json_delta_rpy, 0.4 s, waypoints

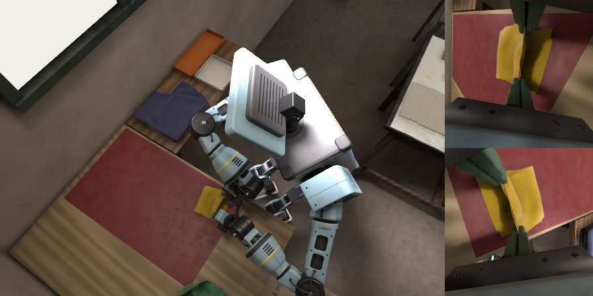R 376 46 47, 44 -31 -84, 56 -64 53, 2. L 446 120 43, 32 -55 -77, -51 58 -64, 2. Base. Camera 529 425 1364, -16 -41 -90, -93 36 0

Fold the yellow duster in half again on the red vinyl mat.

{"right": {"position": {"x": -4.1, "y": 11.1, "z": -13.1}, "rotation": {"roll": 0.0, "pitch": 0.1, "yaw": 0.0}}, "left": {"position": {"x": -4.0, "y": 14.9, "z": -16.7}, "rotation": {"roll": -2.0, "pitch": -1.8, "yaw": 0.0}, "grip": 0.00}, "base": {"forward": 0.1, "left": -0.1, "turn_left": 0.0}}
